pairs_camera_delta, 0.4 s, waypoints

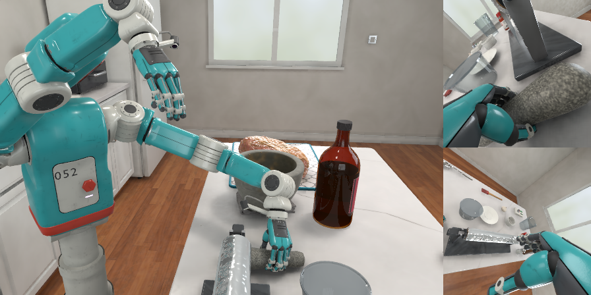R -83 -60 512, 0 93 36, 63 28 -72, 63, tips 10 -8 81, 14 69 82, 3 70 83, -8 70 80, -19 69 68. L 94 241 717, -30 90 33, -26 -41 87, 31, tips 9 -9 82, 14 -49 83, 2 -51 82, -8 -54 80, -18 -60 72. Camera 500, 0 -93 -36

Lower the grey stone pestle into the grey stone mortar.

R: position x=+0 y=+0 z=+0 | L: position x=+0 y=+1 z=+0 rotation rx=-0.3 ry=-0.6 rz=+0.6 grip=-16 thumb thumb_x=+5 thumb_y=-26 thumb_z=-6 index index_x=+0 index_y=+16 index_z=-4 middle middle_x=+0 middle_y=+6 middle_z=+0 ring ring_x=+0 ring_y=+4 ring_z=+0 little little_x=-2 little_y=+3 little_z=+1
